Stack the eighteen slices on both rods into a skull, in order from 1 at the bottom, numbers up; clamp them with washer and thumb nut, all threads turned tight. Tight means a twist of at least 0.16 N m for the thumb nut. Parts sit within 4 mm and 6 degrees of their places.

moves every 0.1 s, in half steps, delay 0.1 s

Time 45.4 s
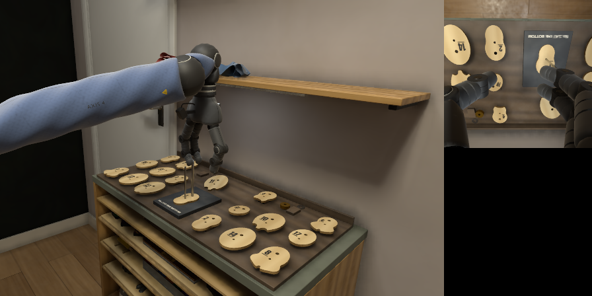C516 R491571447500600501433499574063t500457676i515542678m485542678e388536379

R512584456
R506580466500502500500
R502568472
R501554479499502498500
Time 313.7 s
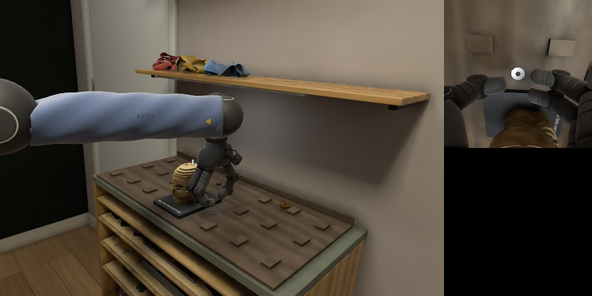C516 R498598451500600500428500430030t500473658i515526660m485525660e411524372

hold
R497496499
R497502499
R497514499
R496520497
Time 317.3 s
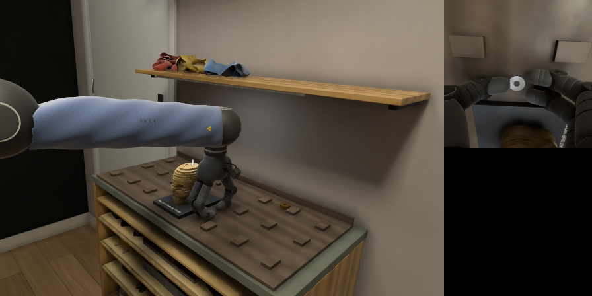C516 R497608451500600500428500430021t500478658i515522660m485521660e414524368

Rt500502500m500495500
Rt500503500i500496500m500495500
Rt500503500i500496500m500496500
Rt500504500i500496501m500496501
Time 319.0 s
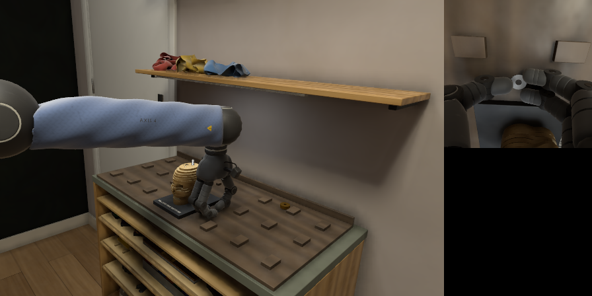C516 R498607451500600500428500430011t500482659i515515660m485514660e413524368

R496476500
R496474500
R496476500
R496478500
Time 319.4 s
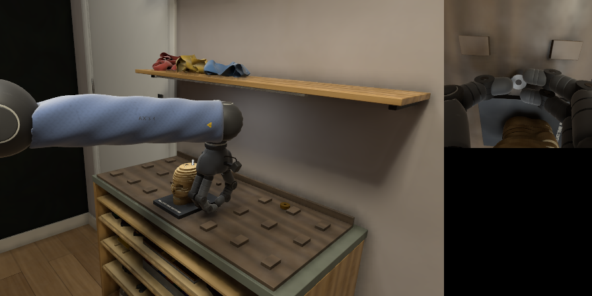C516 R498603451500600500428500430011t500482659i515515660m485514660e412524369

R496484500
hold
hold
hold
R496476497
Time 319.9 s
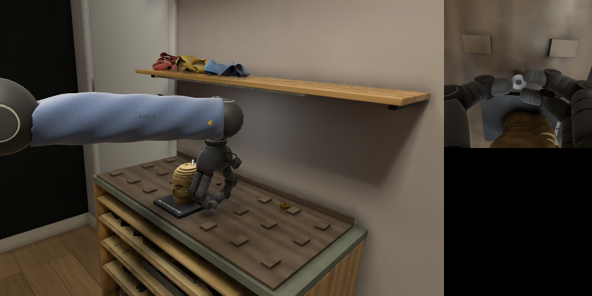C516 R498601451500600500428500430011t500482659i515515660m485514660e412523371

R496456495
R496438497500502500500e484494532
R496430497498508501500e469500541
R496424495498524501500e465500543
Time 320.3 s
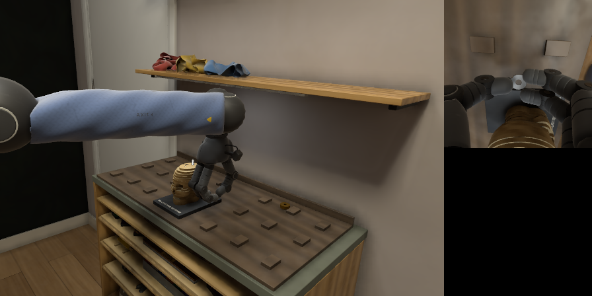C516 R498594451500600501428501431011t500482658i515515660m485514660e409524375

R495422494500542500500e470498539
R496422495499558498500
R495424498497566499500t500503499i500497498m500496498
R485434510498572501500
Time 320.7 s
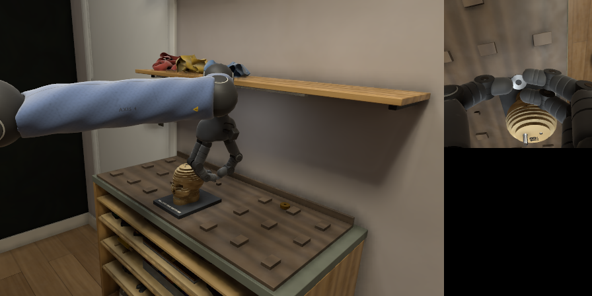C516 R498579449500600501411500454011t500482658i515515660m485514660e398525385

R474446524498578501500
R461470539498580501500
R455488546500578500500
R453498549500574500500
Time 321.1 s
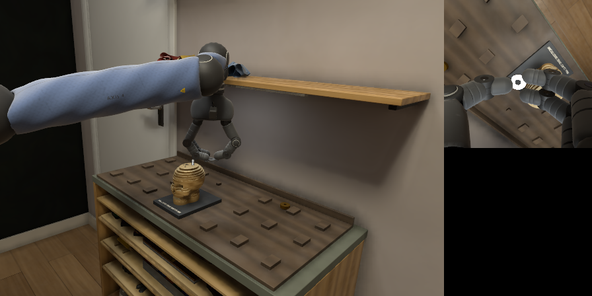C516 R493568454500600500400500508010t500481659i515515660m485513660e393527388

R454500548503570501500
R459502544503562501500
R464504537502552499500
R475506523502534499500
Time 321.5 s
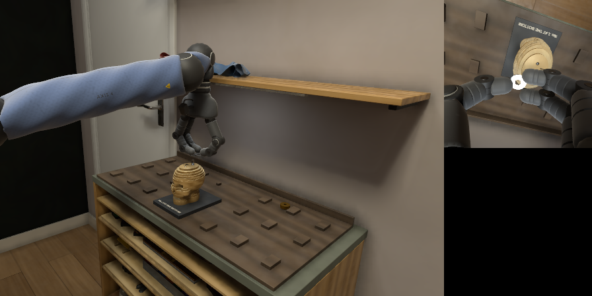C516 R484569464500600500418500557010t500481659i515515660m485513660e388530387

R486510509501518502500
R494506501
R497500499502500499500
hold
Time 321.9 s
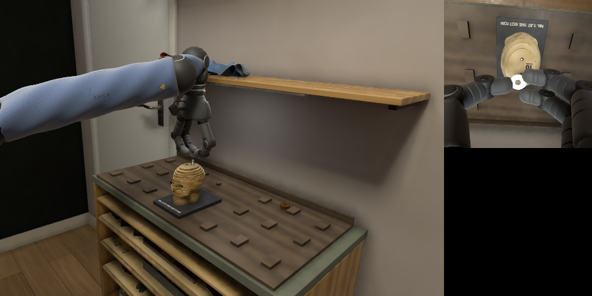C516 R481571468499600499429500570010t500481659i515515660m485513660e388531386

hold
R496496502
R494498505
R492498506
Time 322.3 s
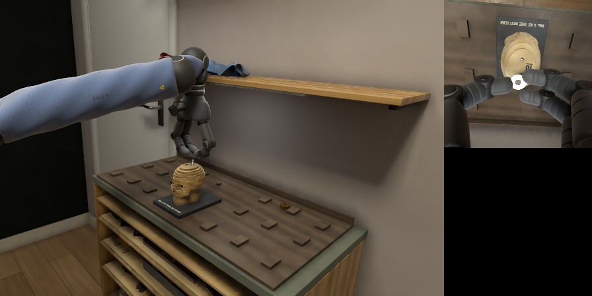C516 R481572468500600500429500570010t500481659i515515660m485513660e387531386

R493500503
R496502500
R497504499
R497506499
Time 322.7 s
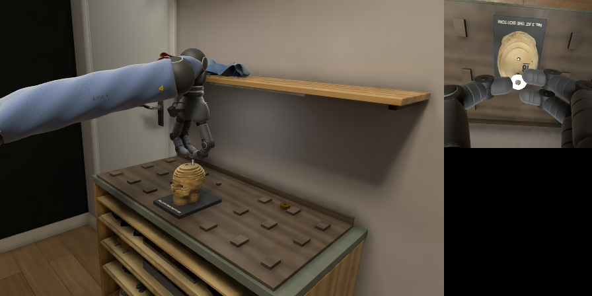C516 R481572469500600500428500570010t500481659i515515660m485513660e387531386

R497506499
R497506499
R497506499
R497506499
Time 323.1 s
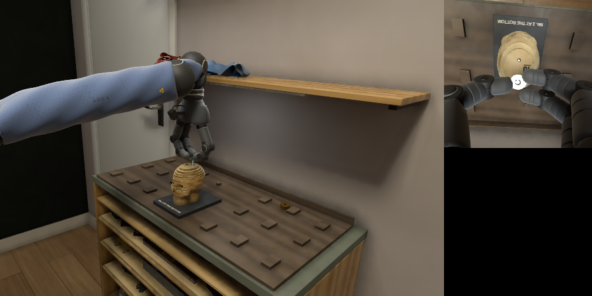C516 R481574469500600500428500570010t500481659i515515660m485513660e387532386

R497506499
R497506499
R496506500
R496504500
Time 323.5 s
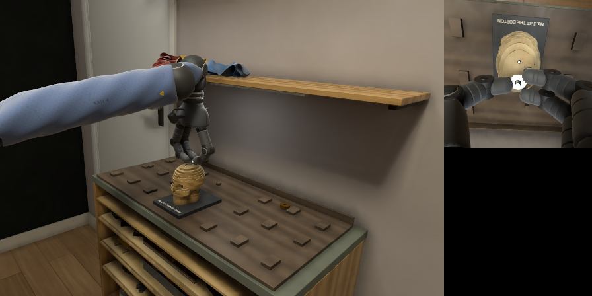C516 R481577469500600500428500570010t500481659i515515660m485513660e388532385

R497502499
hold
hold
hold
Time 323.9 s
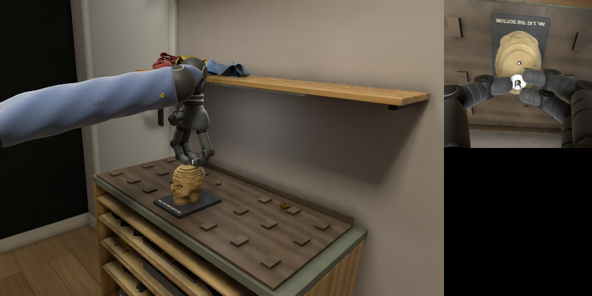C516 R481578469500600500428500570010t500481659i515515660m485513660e388532384

Rt500502499i500499500m500498499
Rt500501500i500499500m500499500
Rt500498500i500501500m500501500
Rt500497500i500503500m500503500
Rt500495500i500505500m500505500
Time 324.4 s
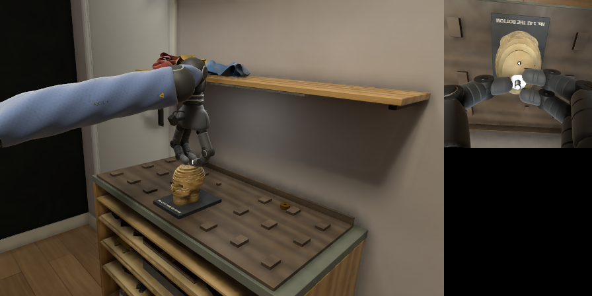C516 R481578469500600500428500570011t500480659i515515660m485513660e388532384

Rt500490500i500512500m500513500
Rt500491500i500512500m500513500
hold
Rt500498499
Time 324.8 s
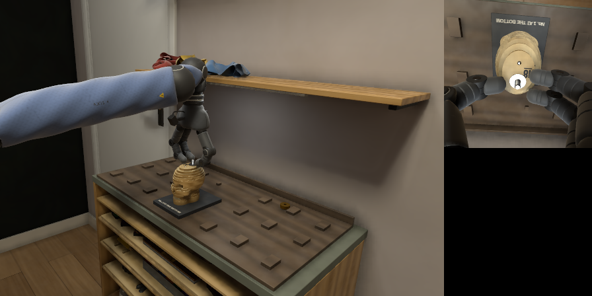C516 R481578469500600500428500570032t500471659i515526660m485525660e388532384

hold
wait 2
R497488499
R497472499
R496456497
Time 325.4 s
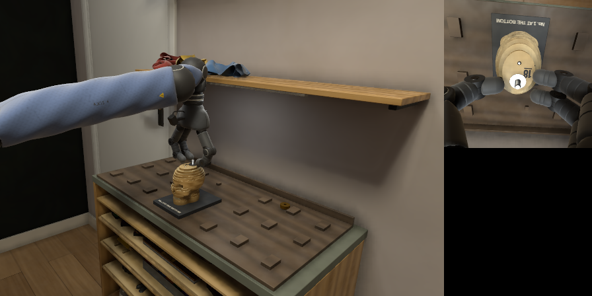C516 R481577469500600500428500570036t500470658i515529660m485528660e388532384

R498446496
R505452487
R519470466
R532492442
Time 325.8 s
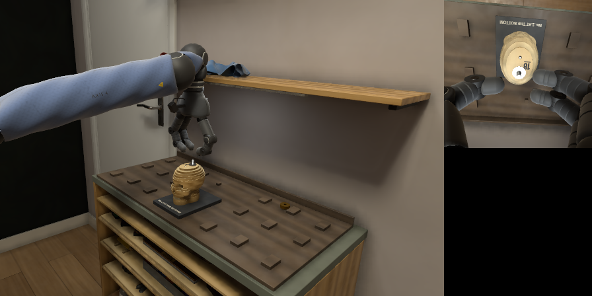C516 R481568468500600501428500570036t500470658i515529660m485528660e387531387

R544502426
R550508419
R552520418
R550536419
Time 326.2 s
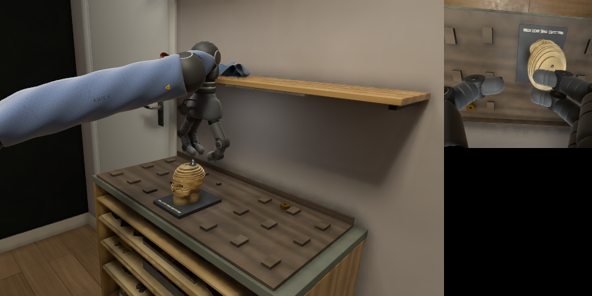C516 R489568455500600501429499570036t500470658i515529660m485528660e389533382

R544552426
R541562432
R540566435499502498500
R535566439
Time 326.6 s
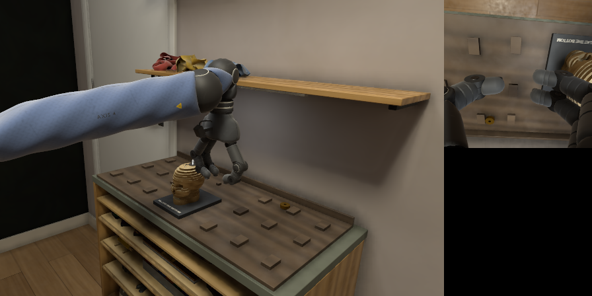C516 R501579437499600500428499570036t500470658i515529660m485528660e394535373

R532558447
R525548455
R517540465
R512530479
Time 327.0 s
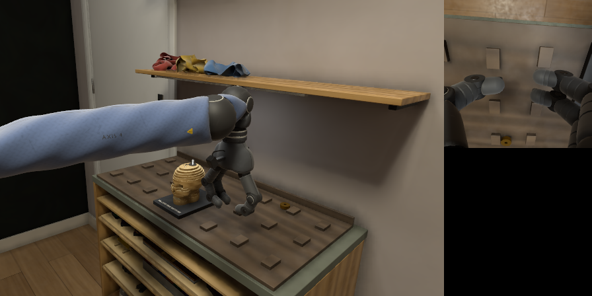C516 R508593426499600500429500570036t500470658i515529660m485528660e399537363

R504522489
R498514496
hold
hold
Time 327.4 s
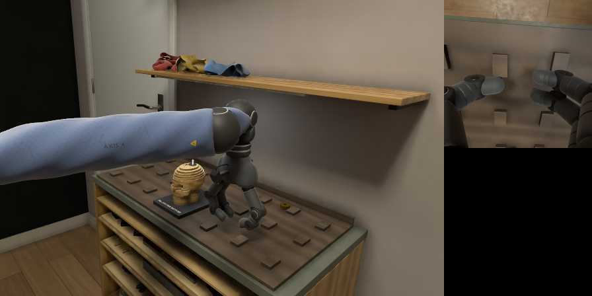C516 R510599423500600500429500571036t500470658i515529660m485528660e400537360

hold
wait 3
R498496501
hold
hold
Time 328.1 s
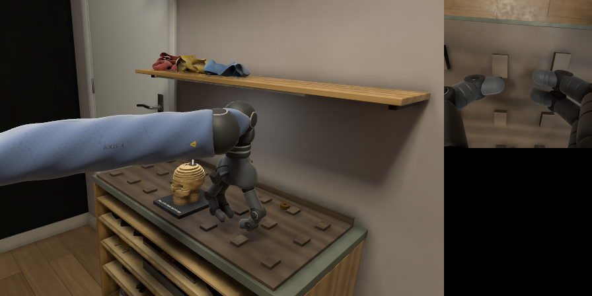C516 R510599423500600500429500571036t500470658i515529660m485528660e400538359

hold
R497496499 B502500500
B507498500
B514496500
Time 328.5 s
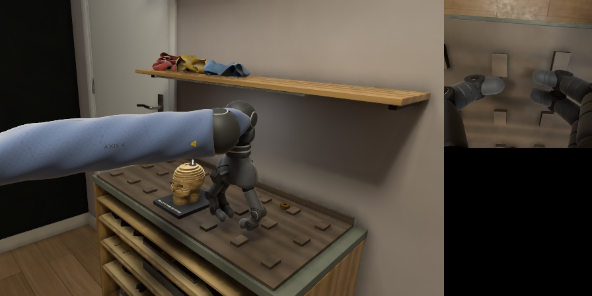C516 R511599423500600500429500571036t500470658i515529660m485528660e401537360

B523494500
B530493500
B536491500
B542490501
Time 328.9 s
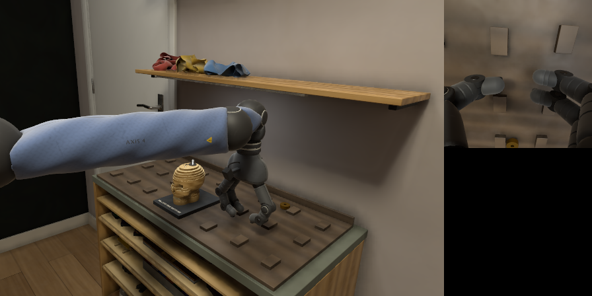C516 R519599431500600500429500570036t500470658i515529660m485528660e408537366

B545489501
B547488500
B547488500
B546489501
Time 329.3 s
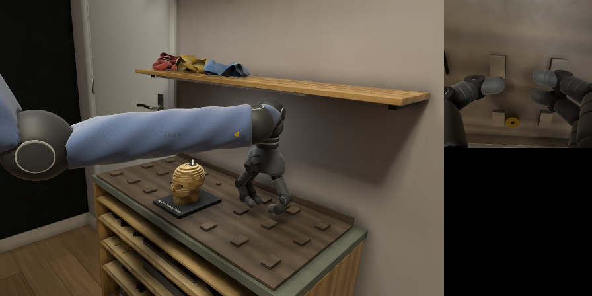C516 R532599446500600500429500570036t500470658i515529660m485528660e421537380

B543490501
B538491500
B532492500
B525493500
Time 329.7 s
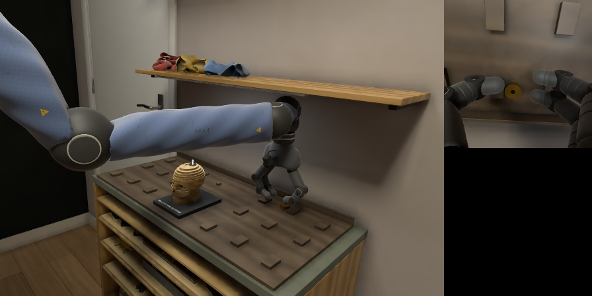C516 R543599458500600500429500570036t500470658i515529660m485528660e433538394

B517495500
B509498500
hold
hold
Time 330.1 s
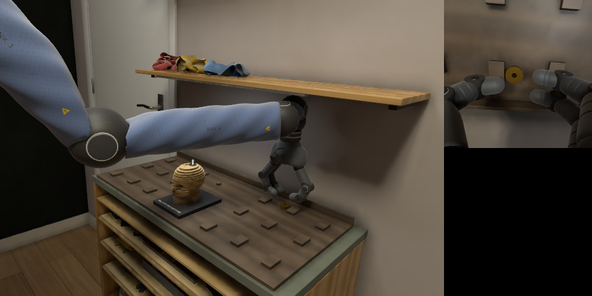C516 R549599463500600500429500570036t500470658i515529660m485528660e439538400

hold
hold
hold
hold
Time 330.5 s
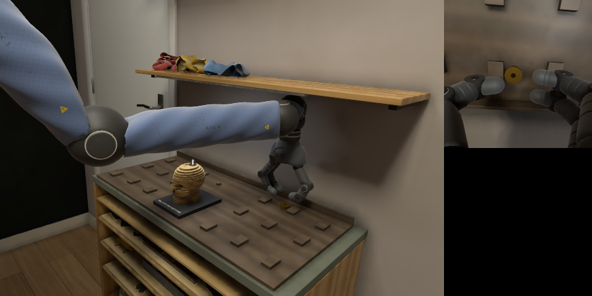C516 R549599464500600500429500570036t500470658i515529660m485528660e439537400

hold
hold
R498502492
R502512486
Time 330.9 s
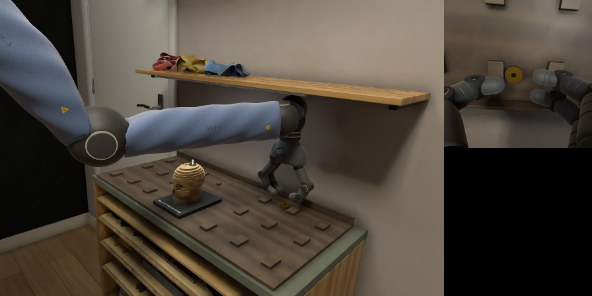C516 R549599463500600500429500570036t500470658i515529660m485528660e439537400

R503516488
R499514494
R497510499
R497508499
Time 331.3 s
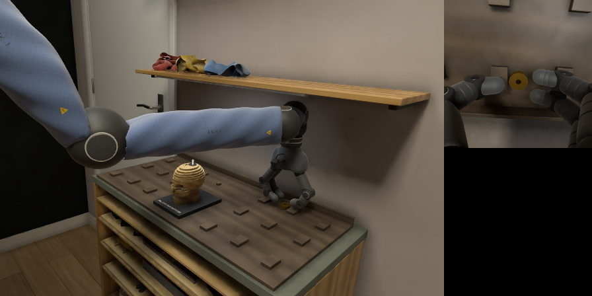C516 R550603461500600500429500570036t500470658i515529660m485528660e440538398

R497502499
hold
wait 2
R497498499t500507500i500495500m500495500
hold
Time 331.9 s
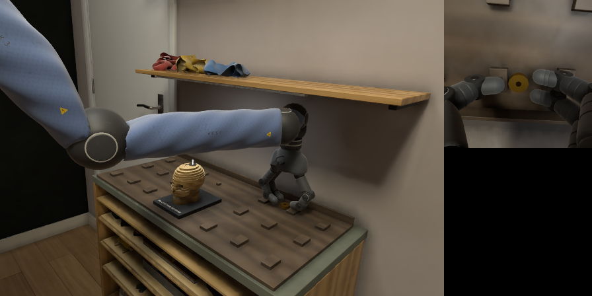C516 R550604461500600500429500570036t500470658i515529660m485528660e440538397

R497498499m500495500
Rt500503500i500495500m500495500
Ri500495500m500495500
Rm500495500
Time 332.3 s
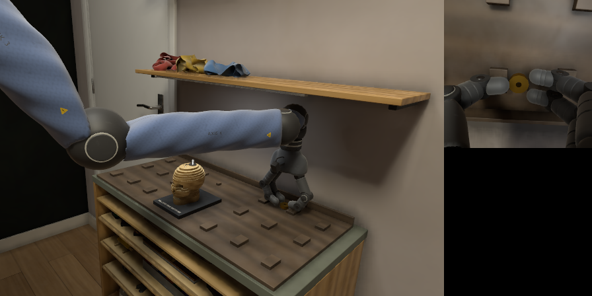C516 R550605461500600500429500570024t500477659i515524660m485523660e440538397

Rt500503500i500495500m500495500
Rt500499500i500495500m500499500
hold
Ri500495500m500500499
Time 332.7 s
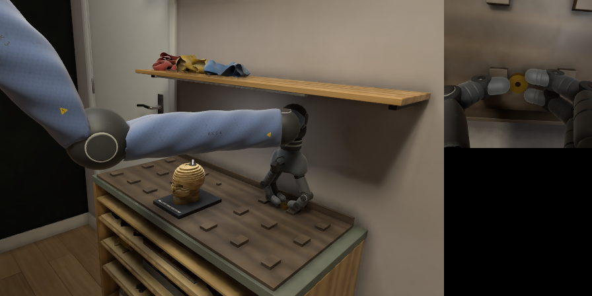C516 R550605461500600500429500570019t500478659i515518660m485520661e440538397

Ri500495500
Rt500499500
Rt500502500i500500499m500499500
Rt500503499i500500499m500498499
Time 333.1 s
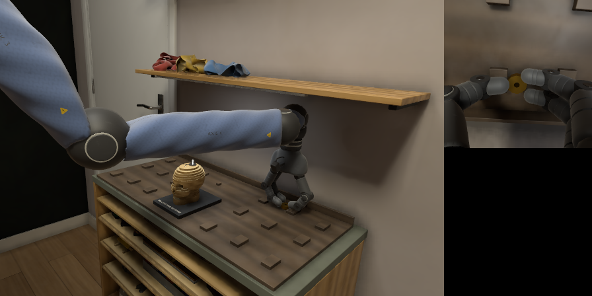C516 R550605461500600500429500570018t500476659i515513660m485520660e440538397

hold
Rt500503499m500498499
hold
Rm500497499
Rt500503499i500499500
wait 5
R487494491
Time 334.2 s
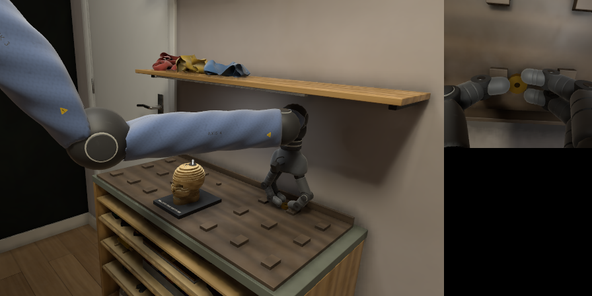C516 R550605461500600500429500570017t500477659i515513660m485520660e440538397

R475492481
R467494473
R464496471t500504498i500498499
R465496472m500496498
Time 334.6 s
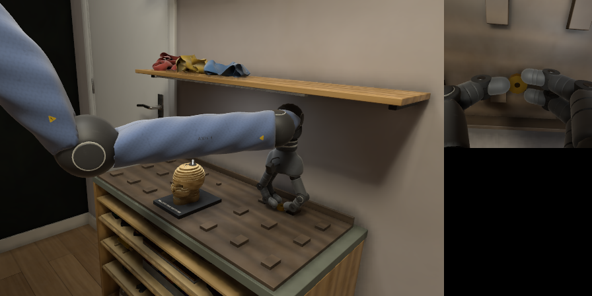C516 R545604457500600500429500570017t500477659i515513660m485520660e435542396

R467498473
R475500481
R482502486t500503498
R491498491
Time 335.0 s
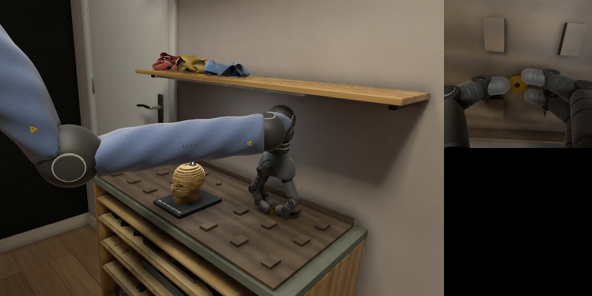C516 R539605452500600500429500570017t500478659i515513660m485520660e427546394

hold
Rm500497499
hold
Rt500503499i500499500
Rt500501500m500499500
Rt500499500i500501500m500501500
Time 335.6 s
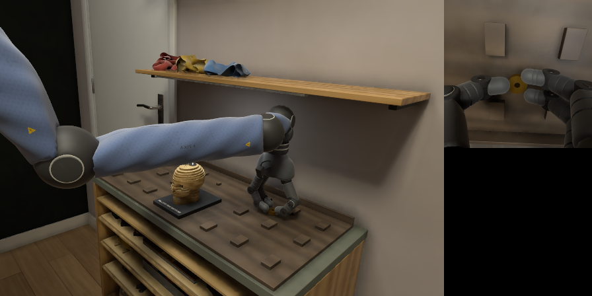C516 R539605451500600500429500570017t500477659i515513660m485520660e426547394

Rt500497500i500502500m500502500
Rt500496500i500504500m500504500
Rt500492500i500513500m500509500
Rt500494500i500513501m500507500
Ri500511500
Rt500499500
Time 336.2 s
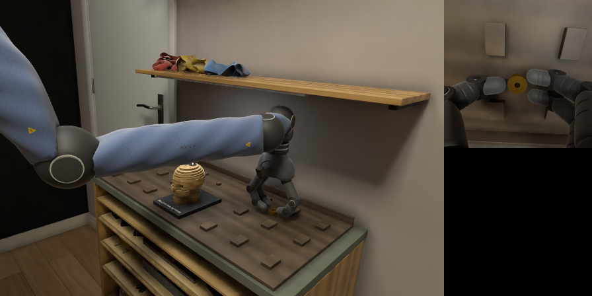C516 R539605451500600500429500570032t500470659i515523660m485527660e426547394

hold
Ri500501500
hold
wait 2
R501502502
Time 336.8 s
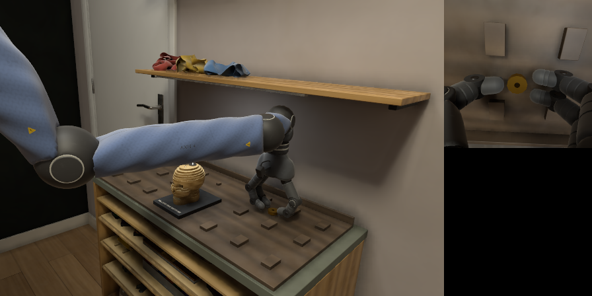C516 R539605451500600500429500570037t500469659i515528660m485528660e426547394

R502506504
R501508502
R499508498
hold
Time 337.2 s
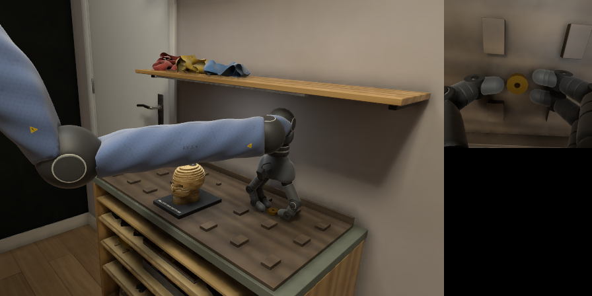C516 R539607452500600500429500570037t500469659i515528660m485528660e428546394

hold
hold
Rt500505500i500496501m500495500
Rt500506500i500495501
Ri500495500m500495500
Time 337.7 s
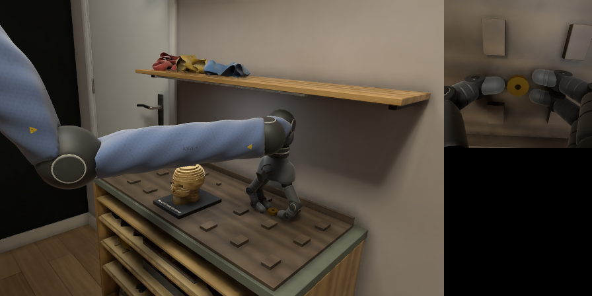C516 R539607452500600500429500570033t500472659i515527660m485526660e428547393

Rt500503500i500495500m500495500
Rt500502500i500494500m500495500
Rt500503500m500495500
Rt500503500i500495500m500495500
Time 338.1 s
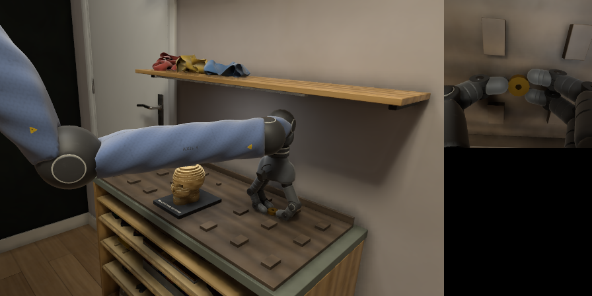C516 R539607452500600500429500570022t500476659i515521660m485520660e428547393

Rt500499500i500495500m500499500
Rt500498499i500494499
Rt500502498i500499498m500498498
Rt500506497i500499498m500496498
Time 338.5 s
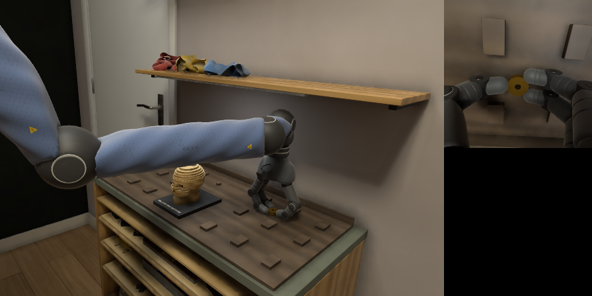C516 R539607452500600500429500570020t500475659i515516661m485519661e428547393

Rt500506498i500500499
Ri500498499
R497492499
R497480499t500504499i500496499m500495499
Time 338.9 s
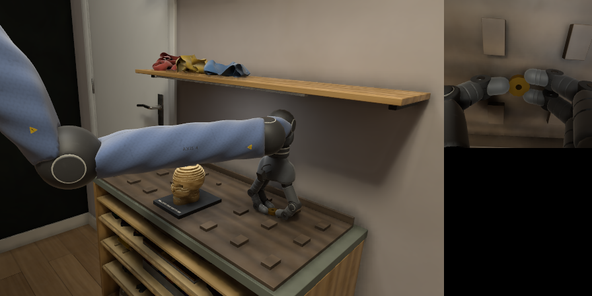C516 R539607452500600500429500570018t500477658i515518660m485518660e428547393

R498468501
R496462500
R496460500
R497468499
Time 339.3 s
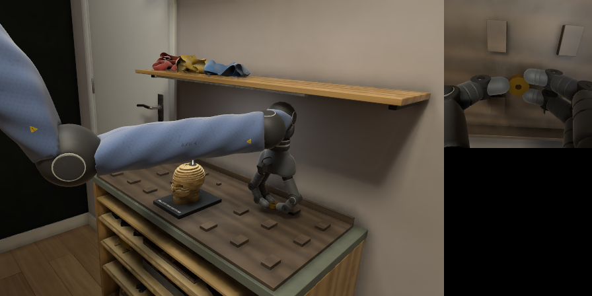C516 R539602452500600500429500570018t500477659i515517660m485518661e427546395

R498478501
R497486499
hold
hold
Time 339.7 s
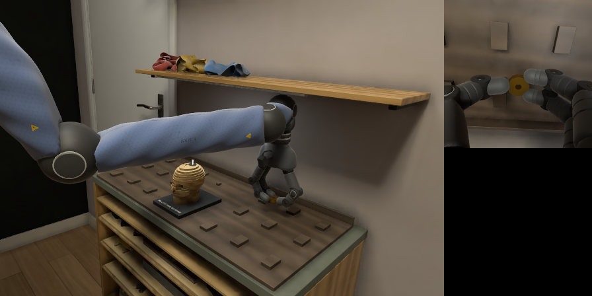C516 R539598452500600500429500570018t500477659i515517660m485518661e426546397

hold
B497501500
B488503500
B475506500
B462509500
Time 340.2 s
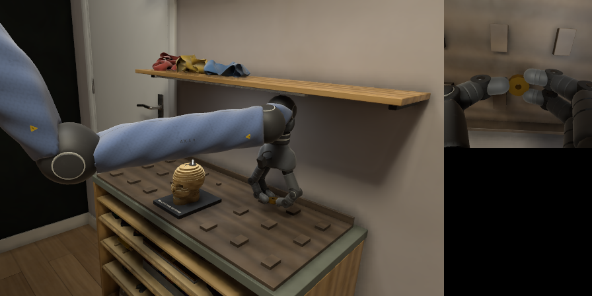C516 R538599451500600500429500570018t500477659i515517660m485518661e425546396

B451511500
B444513500
B441514500
B440514499
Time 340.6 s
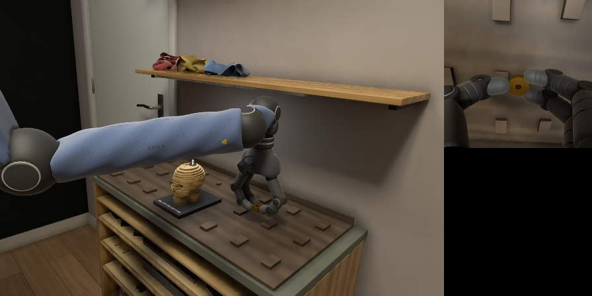C516 R524597435500600500429500570018t500477659i515517660m485518661e410546382

B443513499
B450511500
B460509500
Rm500495497 B472507499
